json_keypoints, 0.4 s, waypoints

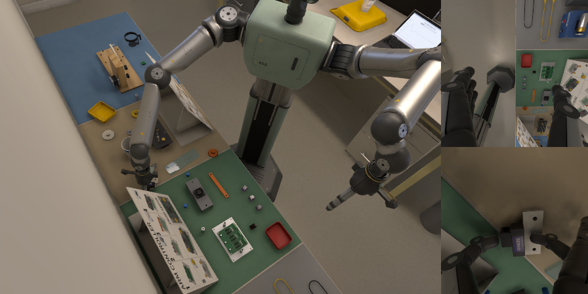R 617 -361 871, 0 0 -100, -93 -37 0, 47, tips 0 -33 129, 23 103 129, 0 31 131, -23 103 129. L 560 364 1327, 0 0 -100, 77 -63 0, 126, tips 0 76 145, 23 -74 147, 0 -74 147, -23 -74 147. Base. Camera 1077 73 2160, -52 -14 -84, -38 92 8
{"right": {"points": [617.0, -360.4, 991.4, 648.4, -348.5, 871.4, 586.0, -372.9, 871.4], "thumb": [0.0, -33.3, 128.8], "index": [23.0, 102.7, 128.9], "middle": [0.0, 31.4, 130.6], "ring": [-23.0, 102.6, 128.9]}, "left": {"points": [559.5, 364.4, 1446.9, 616.1, 317.8, 1327.1, 503.0, 410.2, 1326.8], "thumb": [0.0, 75.7, 144.9], "index": [23.0, -74.1, 146.5], "middle": [0.0, -74.1, 146.5], "ring": [-23.0, -74.1, 146.5]}, "base": [0.0, 0.0, 0.000]}

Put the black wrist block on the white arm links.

{"right": {"points": [617.0, -360.1, 984.7, 648.7, -348.0, 864.8, 585.7, -372.8, 864.7], "thumb": [0.0, -33.3, 128.5], "index": [23.0, 102.7, 129.0], "middle": [0.0, 32.2, 130.9], "ring": [-23.0, 103.1, 129.5]}, "left": {"points": [559.3, 364.2, 1447.0, 615.9, 317.8, 1327.1, 502.8, 410.2, 1326.9]}}
